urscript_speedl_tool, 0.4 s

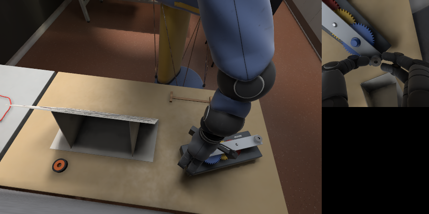R 141 548 156, 0 100 0, -61 0 -79, 27, tips 0 -25 159, 15 24 160, -15 24 160. Base. Camera 1472, 4 85 53, 100 -4 0

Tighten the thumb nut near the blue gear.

speedl(in_tool([0.000, -0.001, 0.000, 0.00, 0.00, -0.01]), a=5)
rq_move(228)
set_thumb([0.000, 0.017, 0.000])
set_index([0.000, -0.012, 0.000])
set_middle([0.000, -0.012, 0.000])
set_base([0.000, 0.000, 0.000])
